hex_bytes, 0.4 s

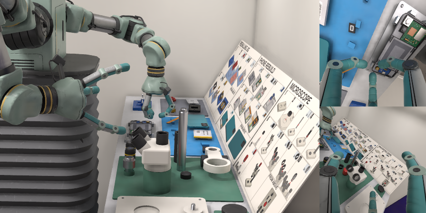R -99 284 1179, 80 7 59, 59 -3 -80, 142, tips 0 -82 147, 71 41 147, -71 41 147. L -4 505 1797, 0 100 0, -56 0 -83, 28, tips 0 22 132, 19 -11 132, -19 -11 132. Base. Camera 1313, 1 25 97, 100 -3 0

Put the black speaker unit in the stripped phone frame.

8008008008008008000008008008008008008008008008009B981C8017FB80447ACD8800800800800800800800800800800800800
